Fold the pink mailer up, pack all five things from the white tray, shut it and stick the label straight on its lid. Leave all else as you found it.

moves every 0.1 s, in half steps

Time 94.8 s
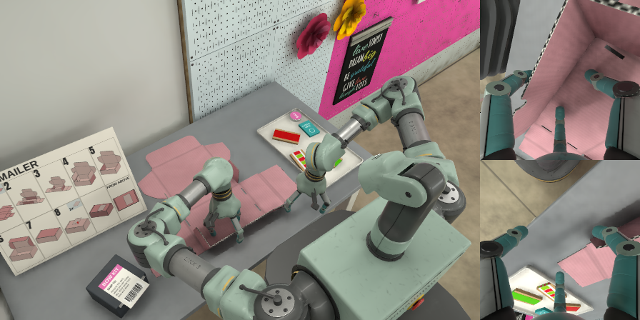C550 R559772437496600505413494549112t500437647i555532646m444532646e617683464 L498776411515597479402513488086t500552647i544475647m456475647e455710362

R482516519 L493518509
R483516522 L495516503
R483512522 L497516500m498500500
R483508522500502500500 Lm497501500
R480504528500498500500 Lt500502500m496501500
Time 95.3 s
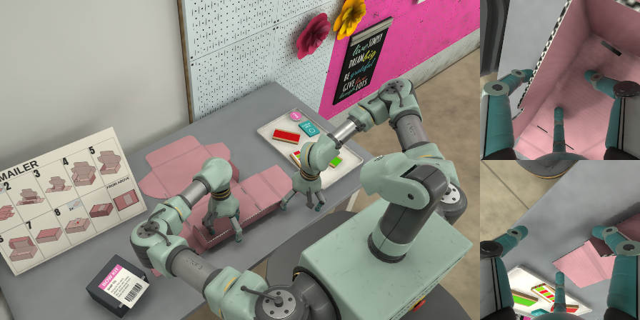C550 R556775441496600506413493549112t500437647i555532646m444532646e615685464 L497777412514597480401512488086t500551646i545474647m458473646e456711363

R477502535499490502500i499500501 Lm495502501
R471500543498482503500 Lt500503501m494502501
R464498545496478502500 Lm493502501
R453496547495472503500 Lm492502501
R441496545493470502500 Lm491503501
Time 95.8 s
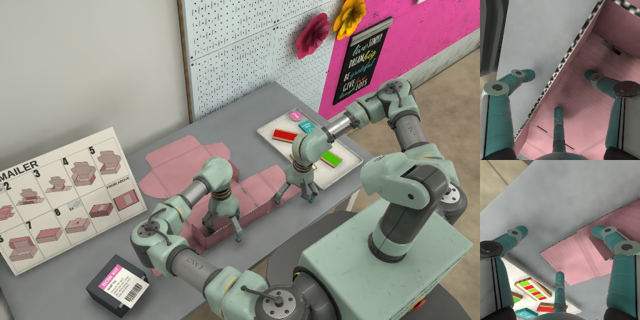C550 R550776448494600504408493539111t500437647i555531647m444532646e613685464 L497777412514597480401512488086t500551646i545474647m458473646e456711363

R449496536496474502500 Lt500503501
Ri500502499 Lm490502501
R484496508i500503499 Lt500503501m490502501
hold
Lm489502501
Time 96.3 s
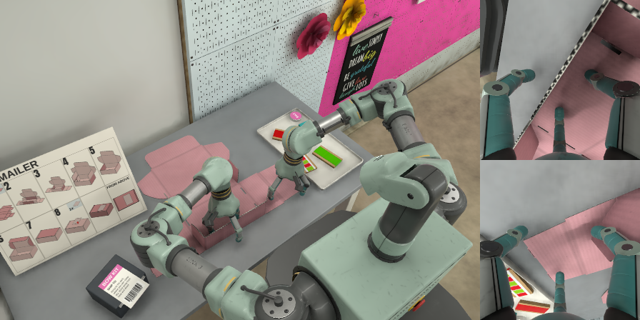C550 R544775453493600501404493528111t500437647i554531647m444532646e610686464 L497777413514597480401512489086t500552647i545474647m457474646e456711363

Ri501503499
R496498499 Lm488501501
R475498503497492500500 Lt500503500m488501500
R447496509496480499500 Lm487501500
R425496507494470498500i502503500
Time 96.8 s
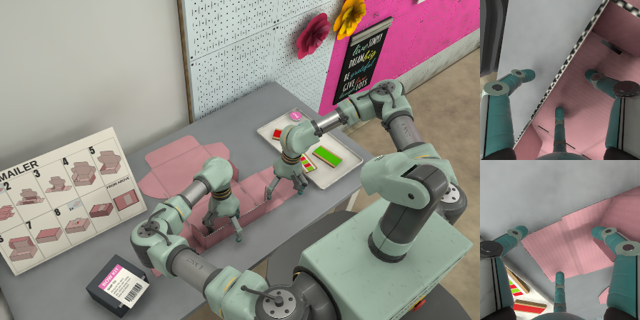C550 R542775453493600500404493527111t500437647i554532646m444532646e607686464 L497777412514597480401512489087t500552647i545474647m457474647e456711363

R418494501492466497500 Lm486501500
R420496485494464495500 Lm486500500
R425496469494462495500 Lm486500500
R435498453495462493500 Lm486500500
R447502445498462493500i501501500
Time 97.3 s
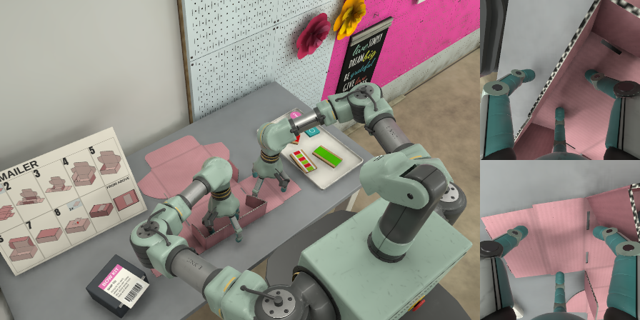C550 R527775452496600495400496503112t500437647i555533647m444532646e592688461 L497777412515597481401513489087t500552646i545474647m456474647e455711363

R461504443499466492500 Lt500504501m485500500
R474506446501468493500i501500500
R485504455502474494500i501499500
R493500464501478496500
R498498473502484497500
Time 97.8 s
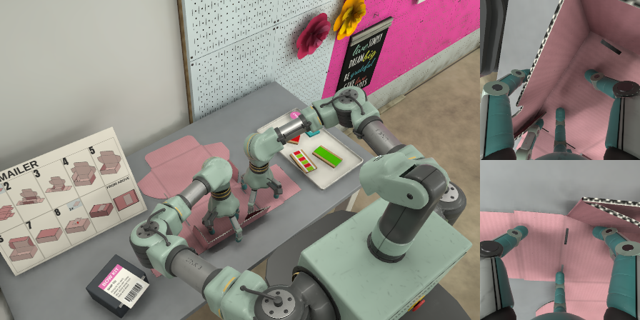C550 R521776441503600494402501480112t500437647i555533647m444532646e582689458 L497777412515597481401513489088t500552647i545474647m454474647e455711363

R499496482501488498500 Lm487499500
R502498488501492498500i502499500
hold
R502500514499508502500i505499499 Lt500505500
R506500538498522503500i506499499
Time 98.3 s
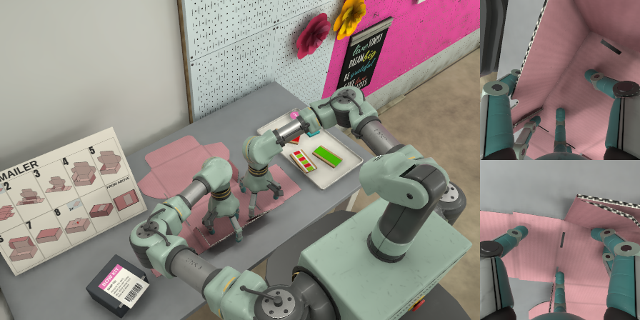C550 R521776439504600495403502476110t500437647i552532647m444532646e581688458 L497777412515597481401513489089t500552647i545474647m454474647e455711362

R523496564498540509500i506499499
R546490580500550510500
R575480573503558512500 Lm488498500
R596468556507560511500i499500500
R583470533507548508500i498500501
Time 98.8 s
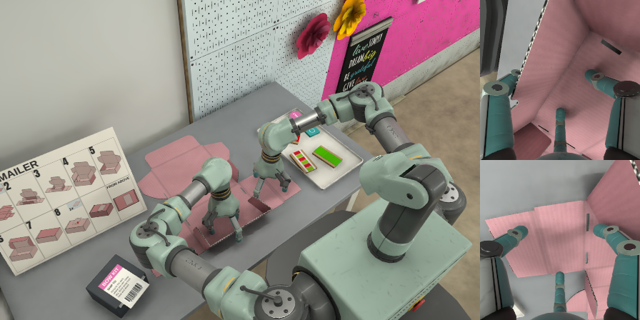C550 R528774451496600495400497503113t500437647i558531646m444532646e596686462 L497777412515597481401513489089t500552647i545474647m454474647e455711362

Lm489498500
R522490505 Lt500505500
hold
Lm489497500
hold
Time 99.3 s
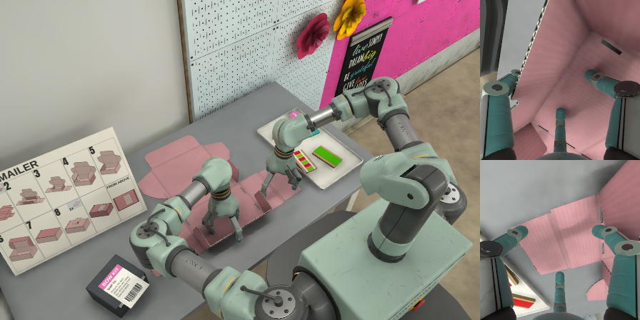C550 R536771454493600498402494520112t500437647i556531647m444532646e604684463 L497777412515597481402513489089t500552646i545474647m454474646e455711362

hold
hold
R500500500
R500500503 Lt500506501m490497500
hold
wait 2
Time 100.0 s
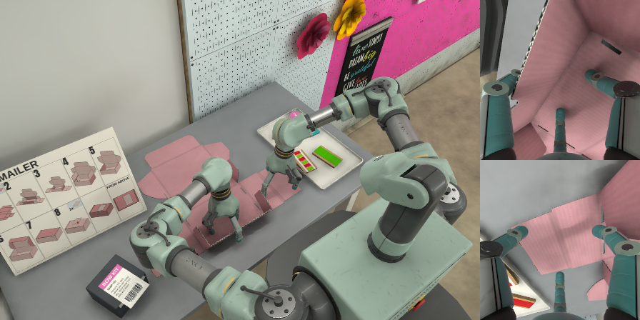C550 R537771454493600498402494520112t500437647i556531647m444532646e604684463 L497777413515597481401513489089t500552647i545474647m454474646e455711362

hold
R511492496500502500500 L499500489
R524484496502500501500t500503500i497499500m504498500 L502480484
R532474508502488501500t500511500i490495500m511494500 L506450479m491496500
R534466522504474501500m511494500 L507414478t500497500i496503500m505502500
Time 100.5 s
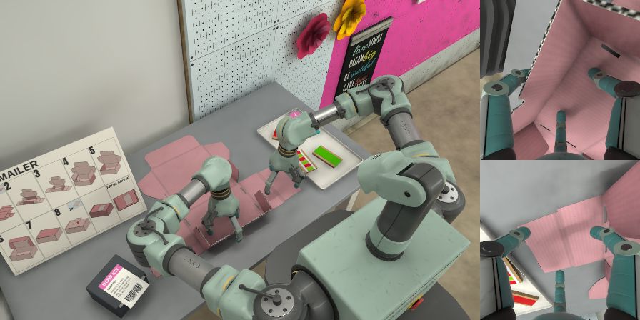C550 R539770455493600498402493519104t500440647i553530647m448530646e608682464 L497775411515597480402513488098t500557647i545474647m446472647e454709362

R520468536504458501500t500508500i490495500m511494500 L490372484500496503500t500486499i486508498m521510499
R503476548502448501500t500504500i490495500m511494499 L463350491503488505500t500496499i498501500m503499500
R488488554502442501500t500504500i490494497m510494495 L416372502509474507500t500492499i494503496m503500500
R479496558502440501500t500505499i490494493m510494491 L370412509514460511500t500490494i491505487m505502497
R475498557502440501500t500508499i490494489m511494488 L336452510518450512500t500489493m510506495
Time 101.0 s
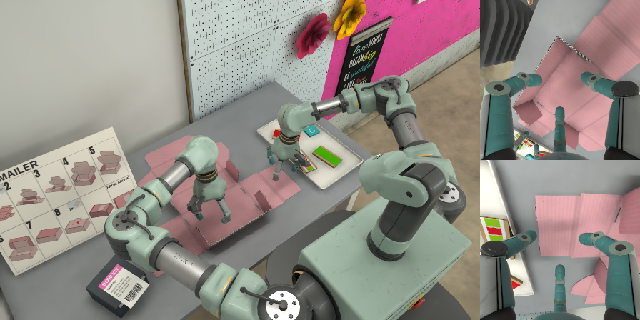C550 R540766464493600497401492486071t500451647i536521644m465520642e611683464 L488752411513598485403510478073t500545645i534480642m457475646e446691357

R475500557502440501500t500512492i491495488m504497494 L317472508520446513500t500490490i496502494m510506492
R479506558503440502500t500512490i496498494m504498494 L308486503521446512500t500495494i498501497m511506489
R484518556503442502500t500511488i497499496m501499497 L310502494520448511500i499501498m505503494e468524421
R493536548503452502500t500510496i495497498m507496496 L323534472517460508500t500499499m504502494e474544420
R500552536502466501500t500498502i499499499m500500499 L342568448511472506500t500499499m502501497e480556420
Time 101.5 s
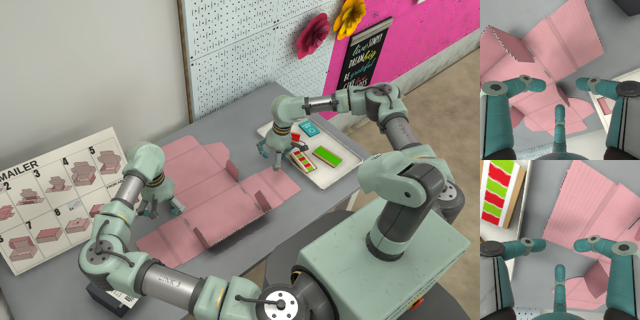C550 R536768476493600495414492449047t500468635i527516633m473515632e606688463 L451750412509600502416508447050t500535636i527484633m471483635e438692340

R506556525502480501500t500499500 L375602439t500498498
R509548515t500500497i500500499m499500500 L410624443t500497498i498501499
R507532508t500506498i492496496m508495497 L446628459t500496500i493504497m506504497
Rt500499501i501501500m499500501 L472616475t500500501i500500501m499500500
Rt500500499i502501501m498501501 L487580487t500500499i502499501m499499500
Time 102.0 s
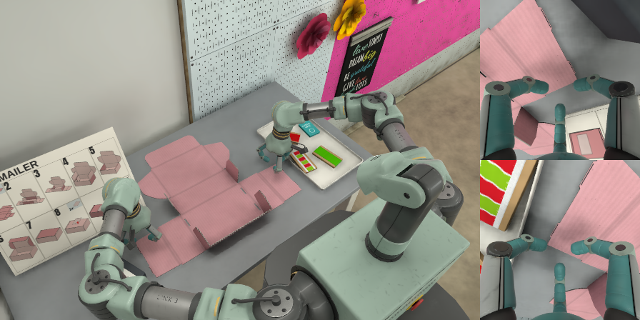C550 R537777479493600495419491442041t500469635i524514631m476513631e605695463 L433775402507600505419509442043t500532635i524486632m475486632e438705330

Ri505503502 L497544495m497498501
Lt500500498
Rt500500499
hold
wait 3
R502496497 L504496501
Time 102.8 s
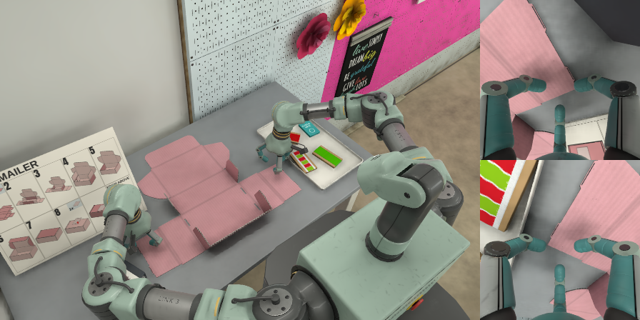C550 R537778479493600495419491442047t500469633i527516632m473515632e605695463 L432779402507600505419508442047t500532633i527484633m473484632e438708330

hold
hold
hold
hold
R504512498 L499510502
R505526497500502500500 L496522505
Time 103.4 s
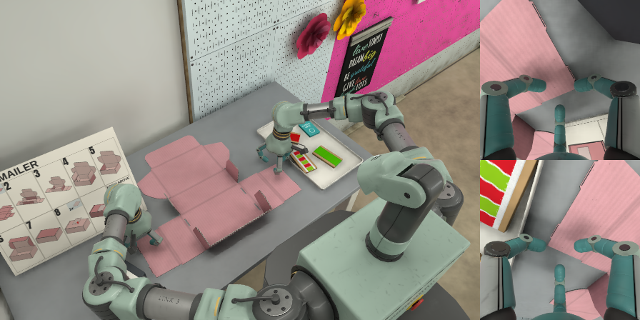C550 R537778479493600495419491442047t500469633i527516632m473515632e605695463 L432779403507600505419508442047t500532633i527484633m473484632e439708330

R505532497 L493528505
R502526497 L496524505
R495516491 L507514508
R486506486 L517504511
R486500486499500502500 L520502511501502498500
